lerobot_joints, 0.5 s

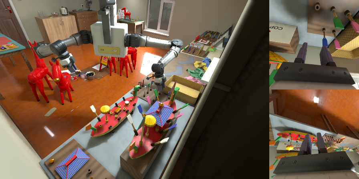R joints 79 42 -65 108 -79 100 150, 473 -158 1080, -13 24 -96, -99 -14 10, 20. L joints 99 90 -116 125 58 -79 101, 374 504 925, 18 32 -93, -87 50 0, 40. Torso joints 323. Base. Camera 1232 348 1552, -78 -6 -62, -11 99 4
{"right_j1.pos": 79.4, "right_j2.pos": 41.9, "right_j3.pos": -65.0, "right_j4.pos": 108.5, "right_j5.pos": -79.1, "right_j6.pos": 99.5, "right_j7.pos": 150.4, "right_grip.pos": 21, "left_j1.pos": 98.6, "left_j2.pos": 89.8, "left_j3.pos": -116.0, "left_j4.pos": 124.6, "left_j5.pos": 58.2, "left_j6.pos": -79.0, "left_j7.pos": 100.8, "left_grip.pos": 43, "t1.pos": 322.9, "forward.pos": 0.0, "left.pos": 0.0, "turn_left.pos": 0.0}

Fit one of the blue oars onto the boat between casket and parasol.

{"right_j1.pos": 79.4, "right_j2.pos": 41.9, "right_j3.pos": -65.0, "right_j4.pos": 108.5, "right_j5.pos": -79.1, "right_j6.pos": 99.5, "right_j7.pos": 150.4, "right_grip.pos": 22, "left_j1.pos": 100.2, "left_j2.pos": 96.1, "left_j3.pos": -124.5, "left_j4.pos": 116.5, "left_j5.pos": 56.1, "left_j6.pos": -68.1, "left_j7.pos": 91.2, "left_grip.pos": 43, "t1.pos": 322.8, "forward.pos": 0.1, "left.pos": 0.2, "turn_left.pos": 0.0}
